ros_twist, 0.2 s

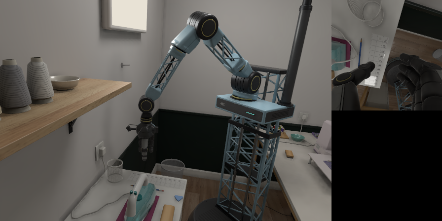R 690 -102 135, -1 0 -100, -56 -83 0, 63, tips 0 -45 176, 30 42 178, 0 42 178, -30 42 178. Camera 1258 889 734, -54 -78 -30, -83 55 6

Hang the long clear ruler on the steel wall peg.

twist: {linear: {x: 0.043, y: 0.063, z: -0.196}, angular: {x: 0.03, y: 0.00, z: -0.61}}
gripper: {position: 0.064}
thumb: {thumb_x: 0.000, thumb_y: 0.000, thumb_z: 0.000}
index: {index_x: 0.000, index_y: 0.000, index_z: 0.000}
middle: {middle_x: 0.000, middle_y: 0.000, middle_z: 0.000}
ring: {ring_x: 0.000, ring_y: 0.000, ring_z: 0.000}
